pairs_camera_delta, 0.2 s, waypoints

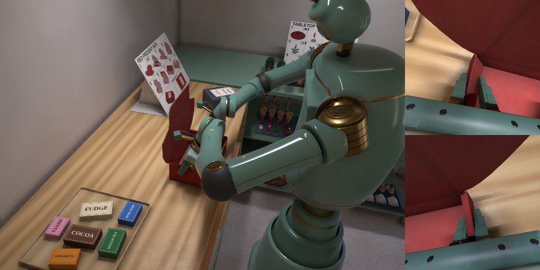R -21 19 1329, -55 59 59, 28 -53 80, 9. L -71 120 1134, -48 65 59, 24 -54 80, 23. Base. Camera 1597, 5 -82 -56

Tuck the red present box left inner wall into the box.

R: position x=-1 y=+2 z=-1 rotation rx=+0.2 ry=-1.3 rz=+0.7 grip=-3 | L: position x=-5 y=+13 z=+4 rotation rx=+0.0 ry=-0.4 rz=+0.6 grip=-10 | base forward=+0 left=+0 turn_left=+0.0
